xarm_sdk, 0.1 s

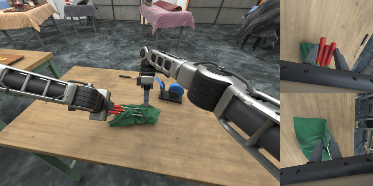R 479 -7 939, -52 3 -85, -85 4 52, 22. L 456 158 918, 53 -2 -85, 85 -7 53, 41. Base. Camera 123 4 1327, 73 3 -68, 5 -100 0
right.set_servo_cartesian([479.3, -7.2, 938.6, 148.6, 0.0, -93.0])
right.set_gripper_position(170)
left.set_servo_cartesian([455.6, 158.2, 918.0, 148.0, -0.9, 86.0])
left.set_gripper_position(317)
base.move(0.0, 0.0, 0.0)

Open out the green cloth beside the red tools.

right.set_servo_cartesian([478.8, -12.2, 934.5, 147.1, -0.2, -93.0])
left.set_servo_cartesian([455.7, 157.9, 918.2, 148.0, -0.8, 86.0])
left.set_gripper_position(266)
base.move(-0.1, 0.1, 0.0)
